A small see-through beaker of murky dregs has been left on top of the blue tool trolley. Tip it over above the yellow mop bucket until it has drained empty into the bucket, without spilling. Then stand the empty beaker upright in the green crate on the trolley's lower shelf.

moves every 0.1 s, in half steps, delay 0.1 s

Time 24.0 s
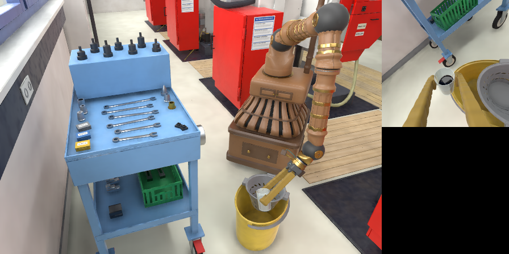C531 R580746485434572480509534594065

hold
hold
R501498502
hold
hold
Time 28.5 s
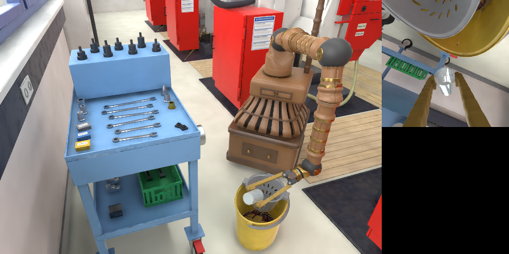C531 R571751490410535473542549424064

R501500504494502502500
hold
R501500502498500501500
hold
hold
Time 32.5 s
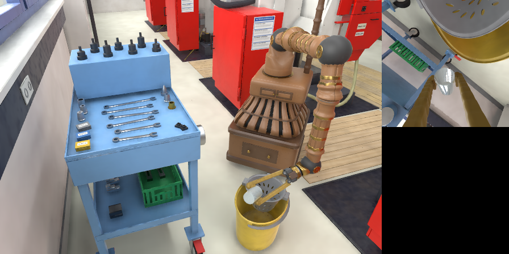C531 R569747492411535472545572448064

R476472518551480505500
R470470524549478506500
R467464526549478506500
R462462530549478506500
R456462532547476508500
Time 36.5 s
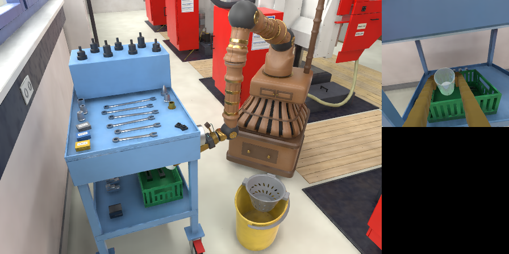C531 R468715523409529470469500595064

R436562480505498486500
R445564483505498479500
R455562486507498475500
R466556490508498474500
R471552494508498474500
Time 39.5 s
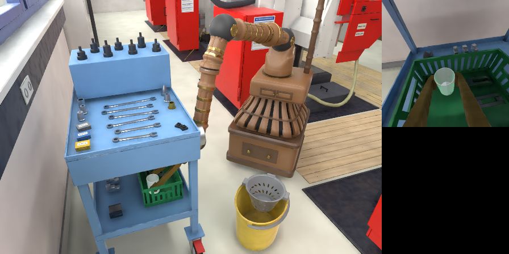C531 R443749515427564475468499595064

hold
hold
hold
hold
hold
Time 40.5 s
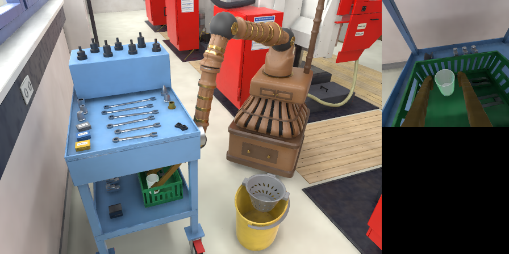C531 R443746515426562475467500595087

R539424516489500533500
R547422518489500535500
R557420520489500535500
R566420523490502530500
R576426529492502520500
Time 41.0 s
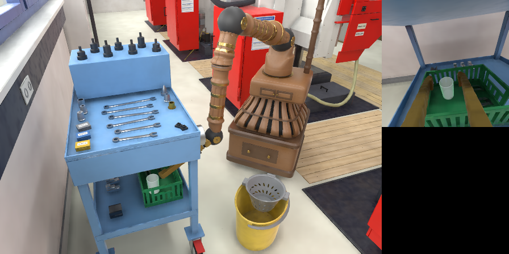C531 R457723520412535470467500595087

R584436530497502512500
R588456533499502506500
R584474530500502500500
R565488525500502497500
R542498517502502496500
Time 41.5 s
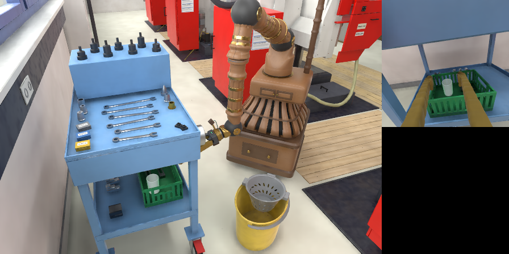C531 R477710527410529469468500595087

R519502509
hold
hold
hold
hold
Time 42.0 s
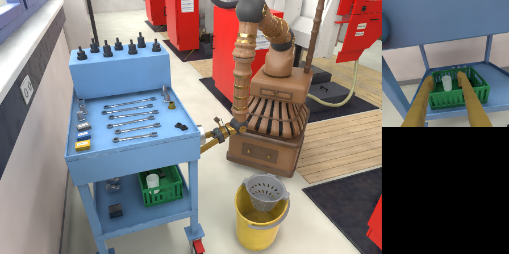C531 R483710529410531470468500595087

R509498506
R521496509
R539492513
R557486520
R575470525
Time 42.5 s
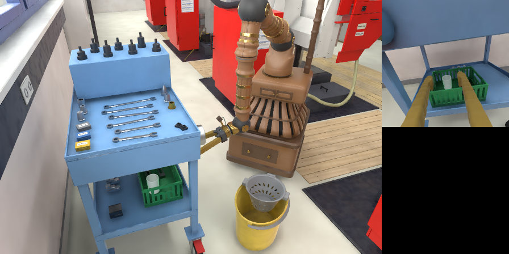C531 R488709530410531470468500595087

R587454528
R582430524504500495500
R570414518505500489500
R549410509505502484500
R531416502508502480500
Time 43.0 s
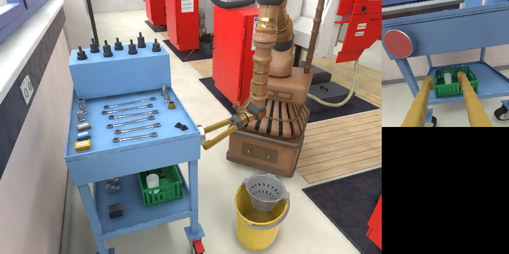C531 R509693536411535469467499594087

R522420499506502478503
R512424496508502477500
R504426495510502476500
R501424492508500474495
R499420488510500470500
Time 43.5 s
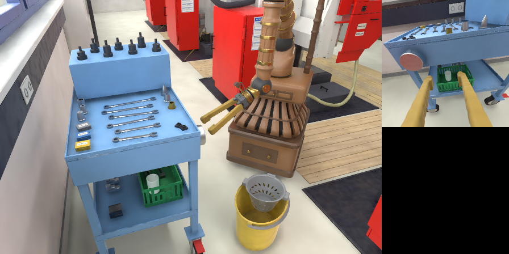C531 R515672535420553474468499595089

R496418488511502467488
R495428486509504469500
R493442487507504475500
R493452490506506478494
R494458492506508481500
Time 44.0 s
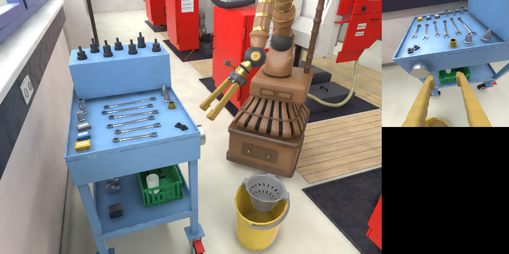C531 R514652531436574480470499595078

R496462491504508482493
R494464492504510482500
R493460490504512482493
R493460490504514482500
R492458486505518479492
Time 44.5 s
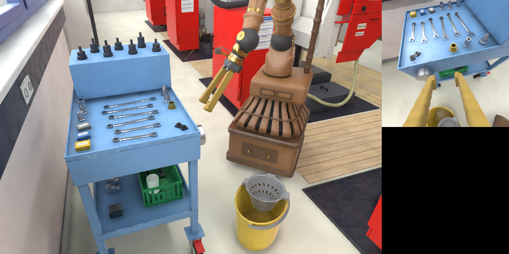C531 R513640527448585489479500598062

R489450478504522475500
R484444472502526472493
R476440463502530469500
R466442450501534467495
R454454440496538468500
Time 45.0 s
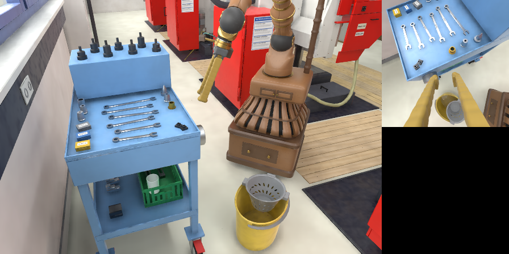C531 R508625519469595500501500600049

R442476434493538470496
R431502429493538473500
R428526429494536478500
R435546441494528485500
R447552454495518494500
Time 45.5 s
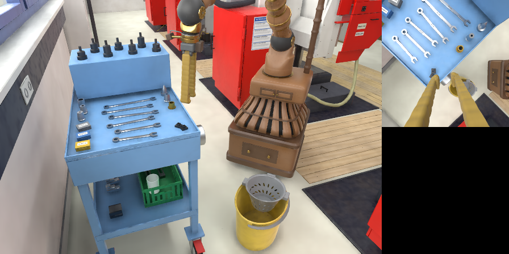C531 R492620500496600502535499594041

R459552471496512498500
R473546480497508500503
R485532489498504501503
R492520496498500501503
R496508501497500502503
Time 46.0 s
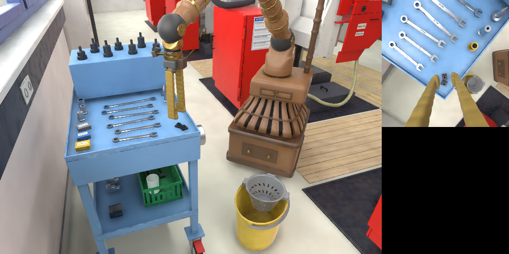C531 R483632491500600501545499589041

R500504503498500501503
R500500503500500500497
hold
hold
hold
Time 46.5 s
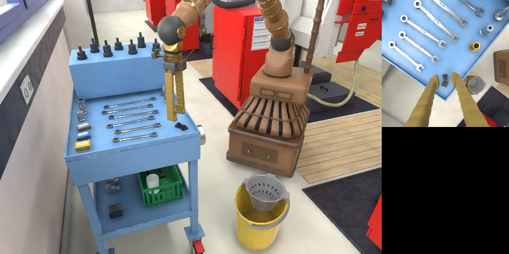C531 R482633491500600500544500590044

R500500503498500501506
hold
hold
R498502501
R496510501
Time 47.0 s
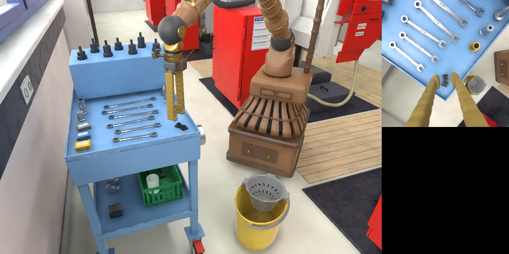C531 R482633491499600500545501590040

R496522501500502500503
R496530501
R498534501500500500496
R500532503
R500526503500500500492
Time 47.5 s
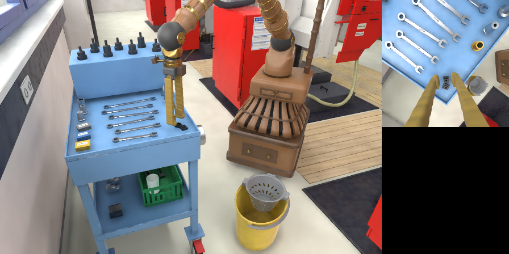C531 R482640491499600500545500589043

R500516503
R500510503
hold
R500502503
R500500503500500500475
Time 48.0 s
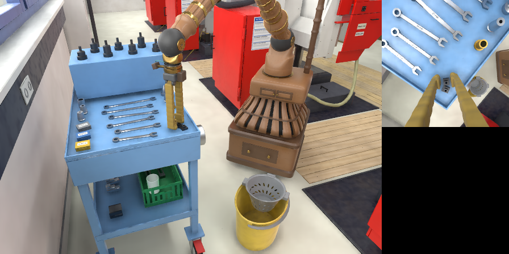C531 R482643491499600500545500589035

hold
hold
hold
hold
hold
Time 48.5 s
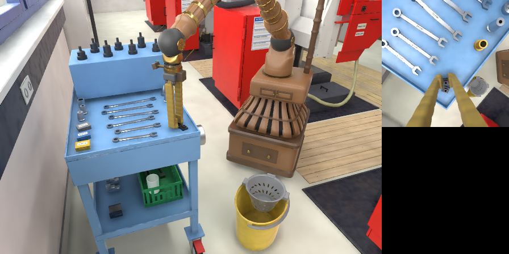C531 R482643491499600500545500589017

hold
R501510502500500500497
hold
hold
hold
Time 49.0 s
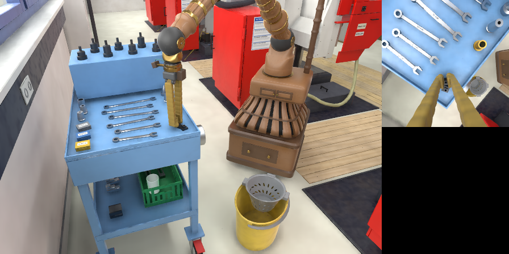C531 R481642491499600500545500589010

hold
hold
hold
hold
hold
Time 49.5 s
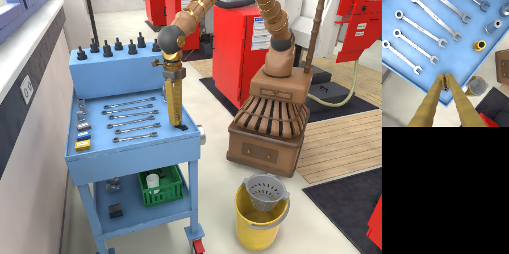C531 R481641491500600500545500589000

hold
R500514503500500500523
R500506503
R500504503
R501506502
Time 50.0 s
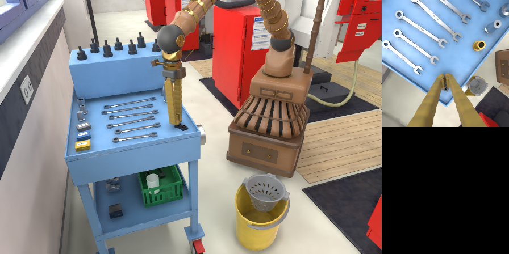C531 R481640491500600500545500589002

R503508500
R504512499
R503514500
R501510502
hold
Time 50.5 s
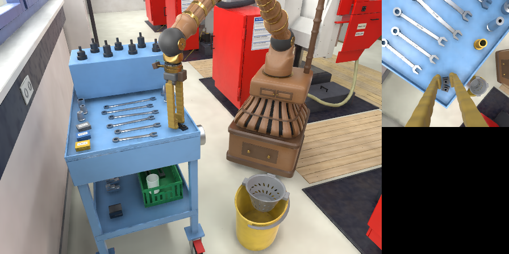C531 R482643490500600500545500589029

hold
R500500503498500501488
hold
hold
hold
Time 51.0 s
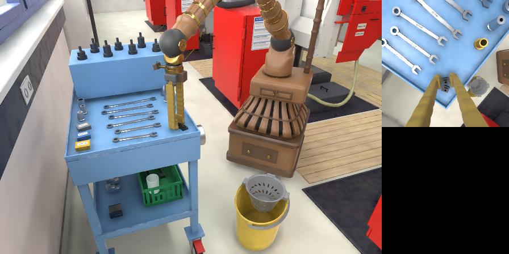C531 R482644490499600500545501589029

hold
hold
hold
hold
hold
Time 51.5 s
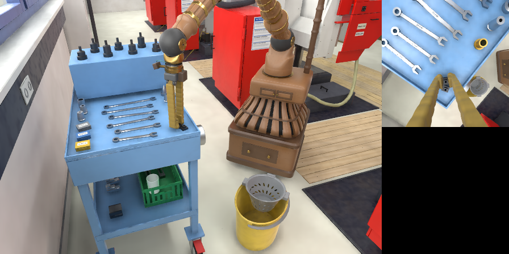C531 R482643490499600500545501589017

hold
hold
hold
hold
hold
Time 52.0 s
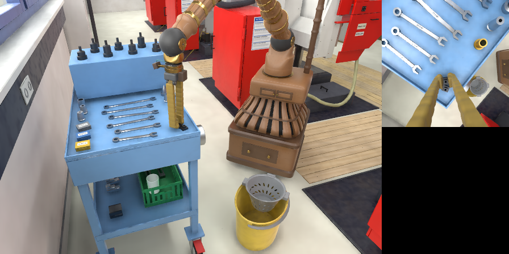C531 R482643490499600500545500589017

hold
hold
hold
hold
hold
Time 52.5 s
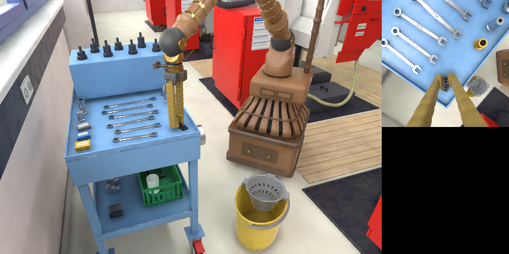C531 R482643490499600500545501589017

hold
hold
hold
hold
hold
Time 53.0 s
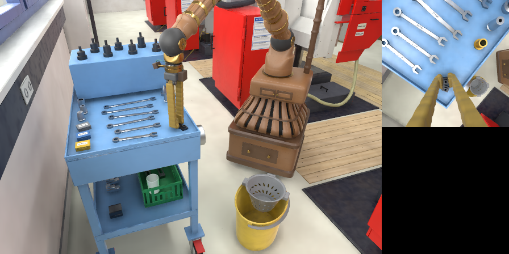C531 R482643490499600500545501589017

hold
hold
hold
hold
hold
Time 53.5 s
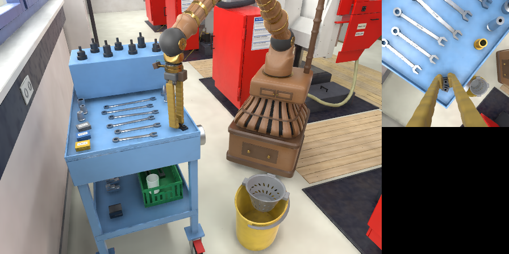C531 R482643490499600500545501589017

hold
hold
hold
hold
hold
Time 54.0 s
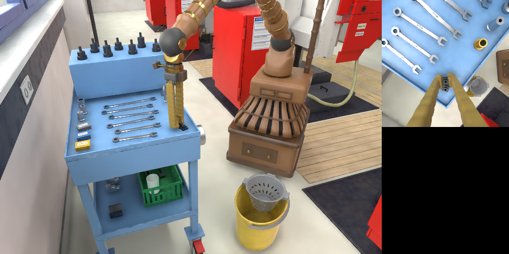C531 R482643490499600500545501589017

hold
hold
hold
hold
hold
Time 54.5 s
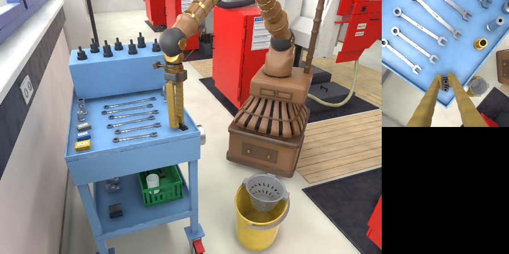C531 R482643490499600500545501589017

hold
hold
hold
hold
hold
